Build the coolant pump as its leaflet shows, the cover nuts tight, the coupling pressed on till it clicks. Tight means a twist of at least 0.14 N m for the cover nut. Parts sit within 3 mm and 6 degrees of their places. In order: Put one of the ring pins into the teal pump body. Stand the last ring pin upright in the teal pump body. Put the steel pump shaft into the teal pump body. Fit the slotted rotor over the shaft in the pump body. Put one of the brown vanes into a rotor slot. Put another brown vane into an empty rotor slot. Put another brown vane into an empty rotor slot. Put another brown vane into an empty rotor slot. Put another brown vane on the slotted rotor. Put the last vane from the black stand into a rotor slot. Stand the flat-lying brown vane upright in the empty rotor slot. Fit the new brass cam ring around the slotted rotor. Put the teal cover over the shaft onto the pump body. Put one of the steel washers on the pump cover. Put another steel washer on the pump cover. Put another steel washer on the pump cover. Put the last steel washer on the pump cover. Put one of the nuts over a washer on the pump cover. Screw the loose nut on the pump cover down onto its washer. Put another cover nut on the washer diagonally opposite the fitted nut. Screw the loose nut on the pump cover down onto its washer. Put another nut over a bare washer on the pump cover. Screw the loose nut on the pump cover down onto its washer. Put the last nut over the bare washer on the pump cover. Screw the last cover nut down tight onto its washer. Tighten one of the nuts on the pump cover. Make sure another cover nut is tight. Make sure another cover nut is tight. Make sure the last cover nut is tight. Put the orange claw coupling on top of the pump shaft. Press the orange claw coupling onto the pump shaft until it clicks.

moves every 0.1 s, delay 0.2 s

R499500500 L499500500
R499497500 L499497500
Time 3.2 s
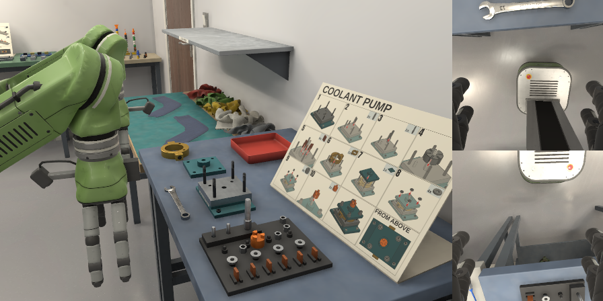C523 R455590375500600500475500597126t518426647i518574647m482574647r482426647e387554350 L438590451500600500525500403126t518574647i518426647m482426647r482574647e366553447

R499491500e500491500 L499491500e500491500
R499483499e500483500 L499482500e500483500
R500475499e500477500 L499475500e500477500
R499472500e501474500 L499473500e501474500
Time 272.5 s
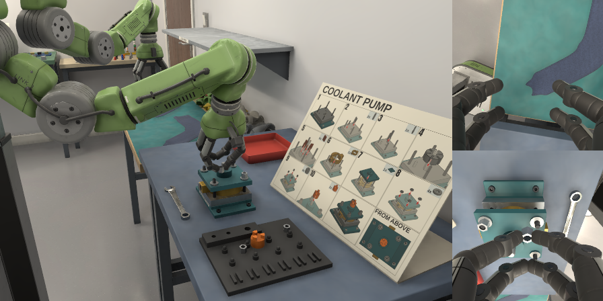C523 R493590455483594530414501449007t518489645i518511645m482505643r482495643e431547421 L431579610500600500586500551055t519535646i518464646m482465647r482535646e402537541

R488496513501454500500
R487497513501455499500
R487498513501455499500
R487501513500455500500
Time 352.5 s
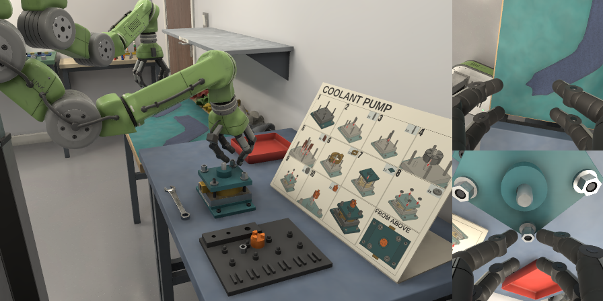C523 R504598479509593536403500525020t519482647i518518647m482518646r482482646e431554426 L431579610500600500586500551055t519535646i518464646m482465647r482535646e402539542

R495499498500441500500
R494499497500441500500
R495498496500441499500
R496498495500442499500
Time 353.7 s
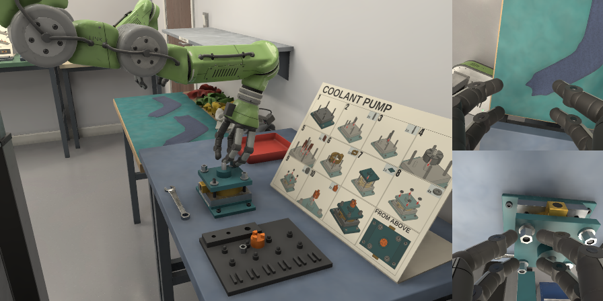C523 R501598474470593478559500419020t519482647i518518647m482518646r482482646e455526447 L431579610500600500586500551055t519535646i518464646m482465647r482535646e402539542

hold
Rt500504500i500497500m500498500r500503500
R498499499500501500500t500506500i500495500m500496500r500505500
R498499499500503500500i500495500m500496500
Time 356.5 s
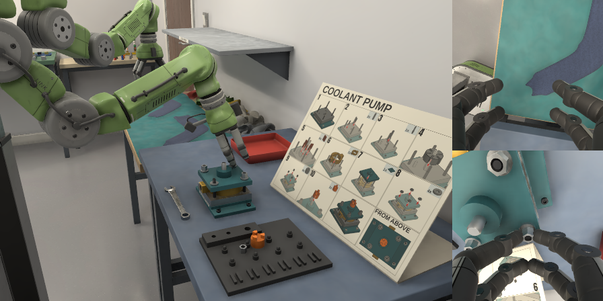C523 R507598475537593495513500599009t518488646i518513646m482507644r482494644e425556432 L431579610500600500586500551055t519535646i518464646m482465647r482535646e402539542

R497500494500559500500i499491497
R496500495500559500500i499491497m500498499r500502499
R496500496500558501500i499492497
R496499497500554501500t500506497i499492497m500499499r500501499
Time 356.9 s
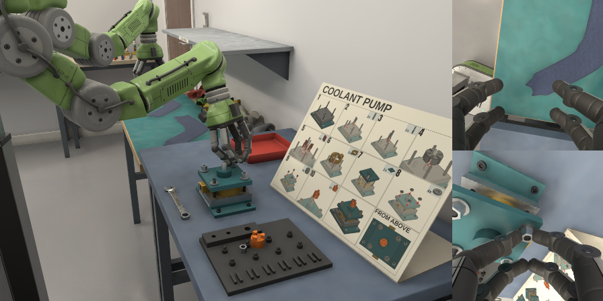C523 R505598473522593470582499557009t518488647i518512646m482507644r482494644e435550442 L431579610500600500586500551055t519535646i518464646m482465647r482535646e402539542

R497499497500536501500i499493497
Ri499493497
R499499498500503500500t500510496i499491496m500496498r500504498
Rt500514494i499487494m500491496r500509496
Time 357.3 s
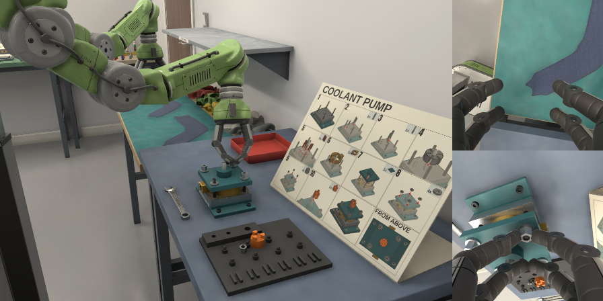C523 R503598472500593462600500499009t518486647i518511646m482507644r482493644e443544447 L431579610500600500586500551055t519535646i518464646m482465647r482535646e402539541

Rt500515493i499485493m500489495r500511495
Rt500511496i499488495m500492497r500508497
R500500498500499501500t500503499i500496499m500498499r500502499
R500499498500498501500t500499500i500501500m500501500r500499500
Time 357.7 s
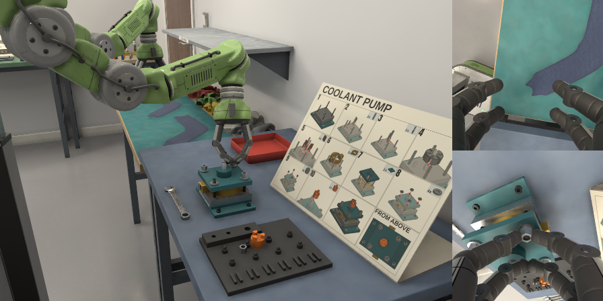C523 R503598472500593462600499498008t518488646i518511646m482506643r482495643e443544447 L431579610500600500586500551055t519535646i518464646m482465647r482535646e402539542

R500499498501493501500t500498500i500502500m500502500r500498500
R500500498501487500500t500498500i500502500m500503500r500497500
R501500498500476500500t500498500i500503500m500503500r500497500
R501500499500466500500t500498500r500497500
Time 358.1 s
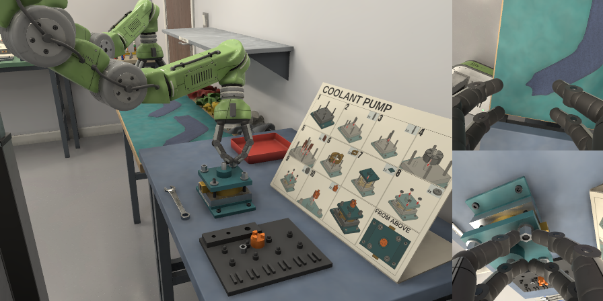C523 R504598472502593463600500505012t518485647i518513646m482508643r482493644e442545446 L431579610500600500586500551055t519535646i518464646m482465647r482535646e402539542

R502500501500454500500
R502499502500446500500i500502500m500502501r500497501
R502499502500443500500m500504502r500495502
R502500503500442500500i500502500m500506502r500494502
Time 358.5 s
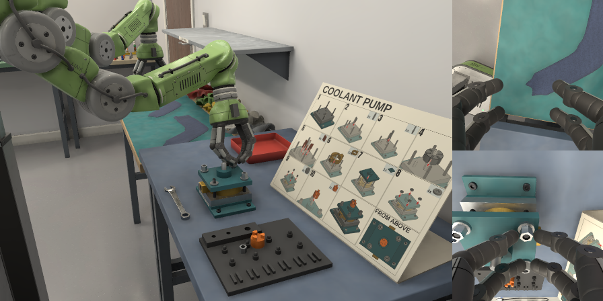C523 R506598473521593469582500557017t518483647i518515646m482511643r482490644e433552440 L431579610500600500586500551055t519535646i518464646m482465647r482535646e402539542

R501500503500442500500i500502501m500505502r500495502
R501500504500442500500
R500499504500442499500m500502501r500498501
R498500504501441499500
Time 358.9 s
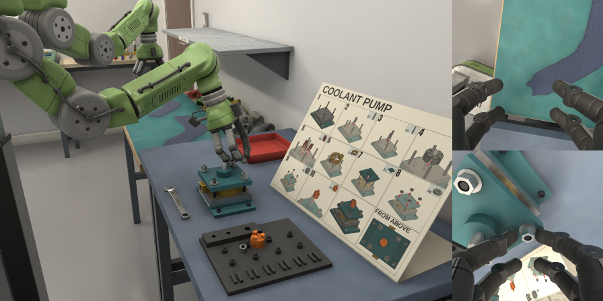C523 R507598475537593495513500599019t518482647i518517646m482516646r482484646e424557431 L431579610500600500586500551055t519535646i518464646m482465647r482535646e402539542

R497499503501441500500
R496499502500442500500
R495500502500442500500m500501500
R495500502500441500500
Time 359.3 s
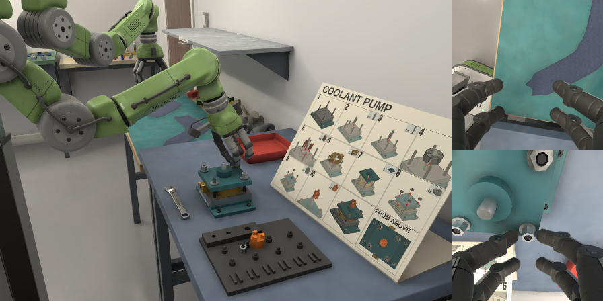C523 R506598478528593524435500576020t518482647i518518647m482517646r482483647e424557426 L431579610500600500586500551055t519535646i518464646m482465647r482535646e402539542

R495499500500441500500
R494499499500441500500
R494499498500441500500
R495499497500442500500
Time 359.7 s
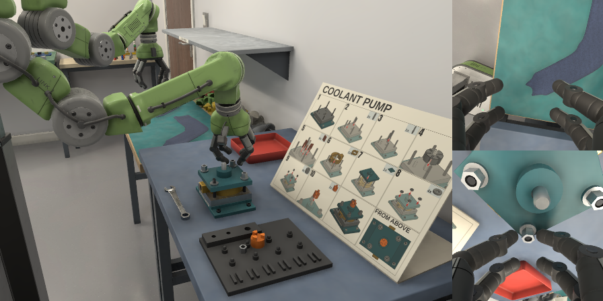C523 R503598479501593537400500502020t518482647i518518647m482518646r482483647e434552427 L431579610500600500586500551055t519535646i518464646m482465647r482535646e402539542

R495499496500441500500
R496498496500441500500
R496499495500441500500
R497499495500441500500
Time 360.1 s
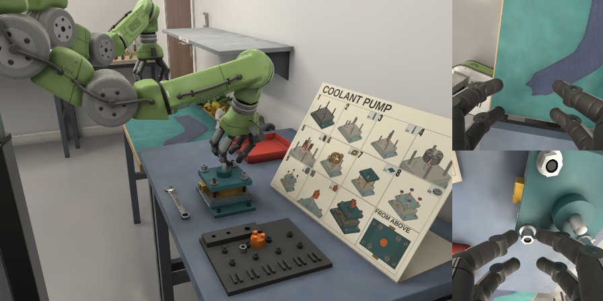C523 R501598478473593525431500427020t518482647i518518647m482518646r482483647e448542433 L431579610500600500586500551055t519535646i518464646m482465647r482535646e402539542

R498499494500441500500
R499498494500441500500
R500499494500441500500
R500499494500445500500
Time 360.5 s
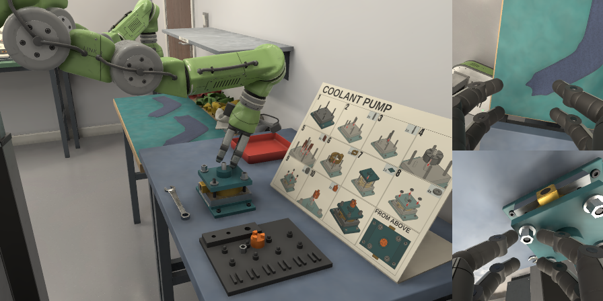C523 R500598475463593497509500400020t518482647i518518647m482518646r482483647e456530443 L431579610500600500586500551055t519535646i518464646m482465647r482535646e402539542

R500499496500465500500
R499499498500487500500
hold
hold
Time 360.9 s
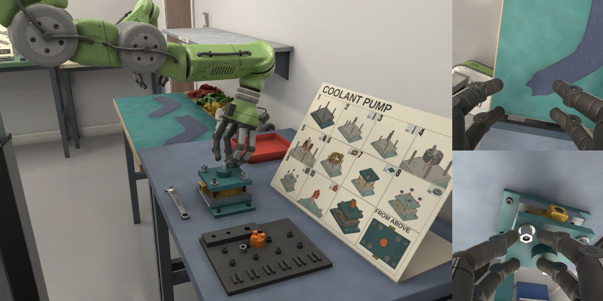C523 R501598473471592475565500424020t518482647i518518647m482518646r482483647e455525448 L431579610500600500586500551055t519535646i518464646m482465647r482535646e402539541

Rt500504500i500497500m500498500r500503500
R499500499501503499500t500506500i500494500m500496500r500505500
R498499499500508499500m500496500
R498499500500515500500t500501499m500496500r500504500
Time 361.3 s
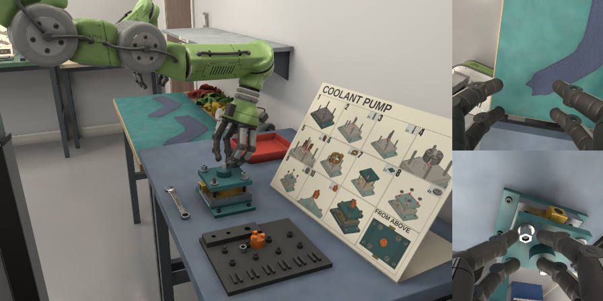C523 R501598473471593475565500424017t518484647i518517647m482517646r482484647e455526447 L431579610500600500586500551055t519535646i518464646m482465647r482535646e402539542

R498499500500525500500t500503498i500497498m500498499r500502499
R498500500501535500500t500507497i500492496m500494497r500507497
R498500502501546500500t500511496i500487494m500489495r500511495
R499499503500554500500t500515494i500482492m500484493r500516492
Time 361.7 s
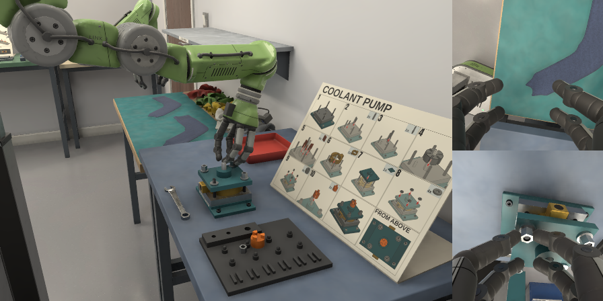C523 R500598474466593484542500409011t518486647i518513646m482513646r482488646e455528444 L431579610500600500586500551055t519535646i518464646m482465647r482535646e402539542

R500499503500557500500t500516493i500479490m500485493r500515492
R501499503500558500500i500481491m500488494r500512494
R502499502500558500500t501513494i500482492m500490496r500510495
R502500502500559500500i500483493m500492497r500509496
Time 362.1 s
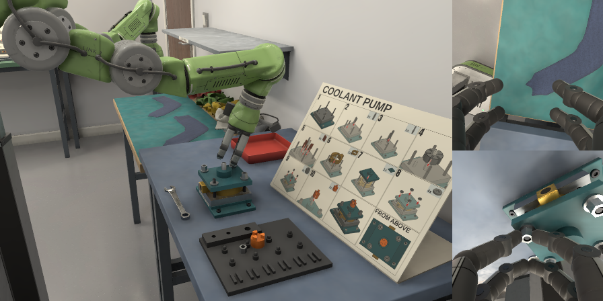C523 R500598477465593512468500405008t518488646i518512646m482506643r482495643e451539436 L431579610500600500586500551055t519535646i518464646m482465647r482535646e402539542

R503500501501559499500t501512495i500484493m500493497r500508496
R504500501501558499500t500511496i500485494r500507497
R504500500500558500500t500510496i500486494m500494497
R505500499500559500500r500506497
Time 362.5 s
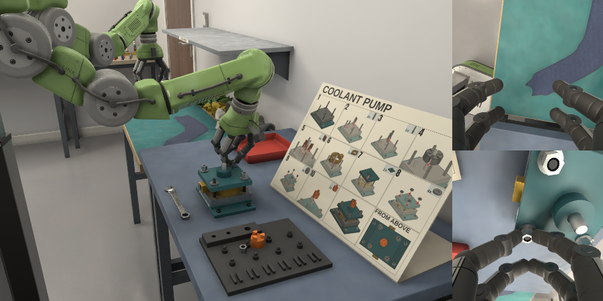C523 R502598479485593534408500460008t519488646i518512646m482507643r482495643e438551428 L431579610500600500586500551055t519535646i518464646m482465647r482535646e402539542

R504500498501558500500t500509496i500487495m500496498r500505498
R504500497501558499500t500508497i500488496m500497499r500504499
R504500496500558500500t500507497i500489496r500503499
R503500496500559500500m500498499
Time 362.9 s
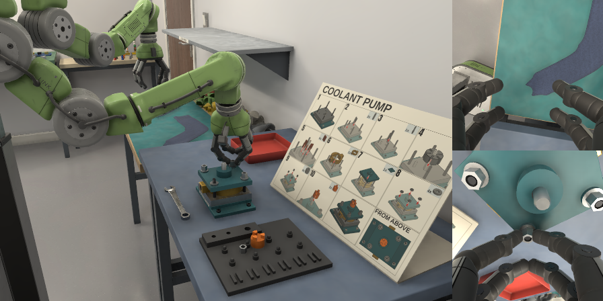C523 R505598479515593534409500541008t518488646i518512646m482507643r482495643e426557425 L431579610500600500586500551055t519535646i518464646m482465647r482535646e402539542

R503500495500559500500t500506497i500489495r500502498
R502500494500559499500t500505498i500490496m500499499r500502499
R501500494500558499500r500501499
R500500494500558500500t500507497i500487494m500496498r500504498
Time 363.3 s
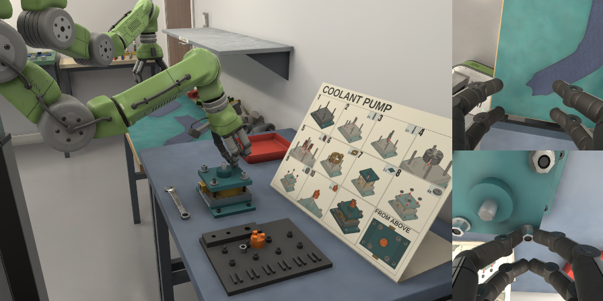C523 R507598477535593511470500595009t518489646i518513646m482508644r482494643e423557428 L431579610500600500586500551055t519535646i518464646m482465647r482535646e402539542

R499500494500558500500t500508497i500485494m500494498r500506498
R498500494500558500500
R497500495500559500500t500509496i500485494m500494498r500506497
R496500495500558500500i500486494r500506497
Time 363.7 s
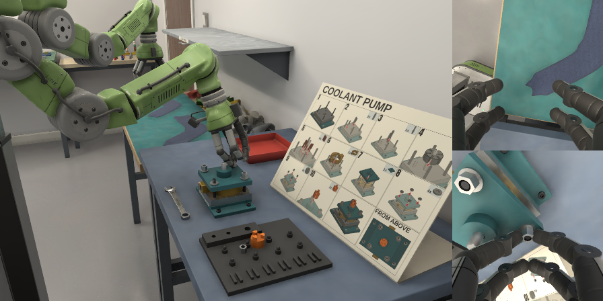C523 R506598474533593481550500587008t518488646i518512646m482507643r482495643e430554437 L431579610500600500586500551055t519535646i518464646m482465647r482535646e402539542

R496500496500551500500t500509496i500487495m500495498r500505498
R497500497500543500500i500488495
R497500497501533501500
R497500497501525501500
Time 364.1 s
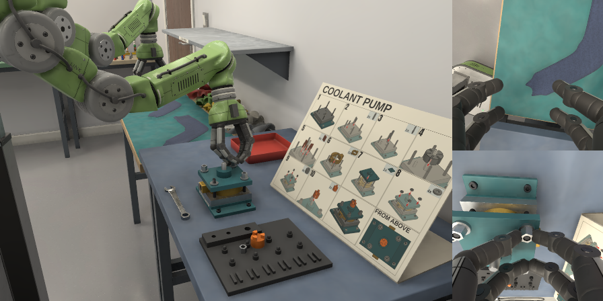C523 R504598472511592464596499528008t518487647i518511646m482507643r482495643e440547446 L431579610500600500586500551055t519535646i518464646m482465647r482535646e402539541

R498500498501514500500
R499500498500505500500
hold
Rt500511495i500488495m500494497r500506497
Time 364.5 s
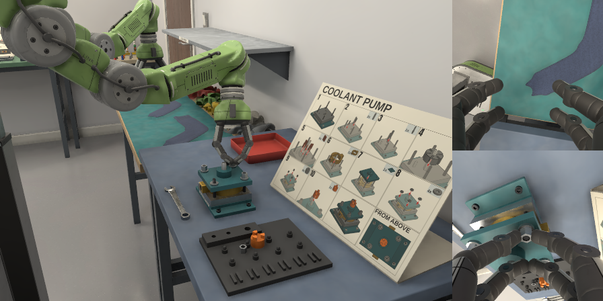C523 R503598472500593462600499498008t518487647i518511646m482507643r482495644e443545447 L431579610500600500586500551055t519535646i518464646m482465647r482535646e402539541

Rt500509497i500491497m500495498r500505498
R500500498501499501500t500503499i500497499m500498499r500502499
R500500498501497501500t500499500i500501500m500501500r500499500
R500500498500493500500t500499500i500501500m500502500r500498500
R500500498500487500500t500498500i500502500m500502500r500498500
